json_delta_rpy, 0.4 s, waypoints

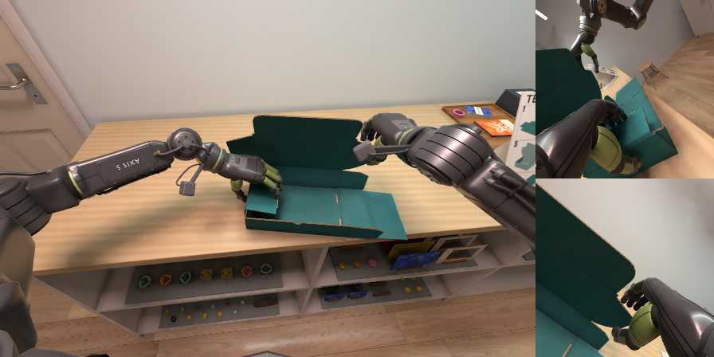R 559 -123 1047, 42 8 -90, 88 17 43, 43, tips 15 18 124, 21 76 125, 4 76 125, -12 77 122, -28 78 110. L 476 113 921, 11 -27 -96, -16 95 -28, 68, tips 15 -5 124, 21 -88 125, 4 -88 125, -12 -89 121, -28 -91 109. Base. Head 12 46. Camera 102 17 1383, 68 14 -72, 20 -98 0

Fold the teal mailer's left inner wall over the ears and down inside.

{"right": {"position": {"x": -14.4, "y": -7.7, "z": 29.2}, "rotation": {"roll": -0.7, "pitch": 3.8, "yaw": -0.2}, "thumb": {"thumb_x": 0.1, "thumb_y": -0.3, "thumb_z": 0.0}, "index": {"index_x": 0.0, "index_y": 0.5, "index_z": 0.0}, "middle": {"middle_x": 0.0, "middle_y": 0.1, "middle_z": 0.0}, "little": {"little_x": 0.0, "little_y": 0.2, "little_z": 0.0}}, "left": {"position": {"x": -0.3, "y": 0.2, "z": -1.5}, "rotation": {"roll": 0.2, "pitch": 0.2, "yaw": 0.0}, "grip": 0.70, "thumb": {"thumb_x": -0.1, "thumb_y": -1.0, "thumb_z": 1.0}, "index": {"index_x": -1.0, "index_y": -1.0, "index_z": 0.0}, "middle": {"middle_x": 0.5, "middle_y": 0.9, "middle_z": 0.3}, "ring": {"ring_x": 0.0, "ring_y": -0.2, "ring_z": 0.0}, "little": {"little_x": 0.1, "little_y": 0.0, "little_z": 0.0}}, "base": {"forward": 0.0, "left": -0.1, "turn_left": 0.0}, "head": {"pan": -0.1, "tilt": 0.0}}
